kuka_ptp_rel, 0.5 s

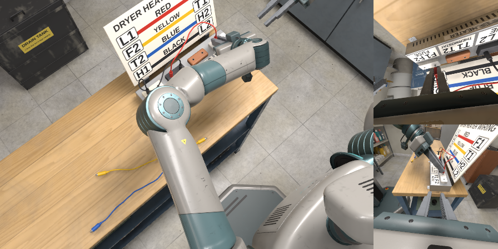R joints 99 75 -108 76 -27 76 -92, 589 -461 108, 15 83 -53, 98 -18 0, 28. L joints 104 -15 -106 87 -124 71 -82, 643 -279 100, 70 -20 -69, 27 96 0, 10. Torso joints 631. Base. Camera 248 229 1008, 25 -23 -94, -68 -73 0

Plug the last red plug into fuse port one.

L: PTP_REL {A1 -0.07, A2 -0.03, A3 -0.08, A4 -0.07, A5 -0.07, A6 -0.07, A7 0.02}
L: GRIP(0.0)
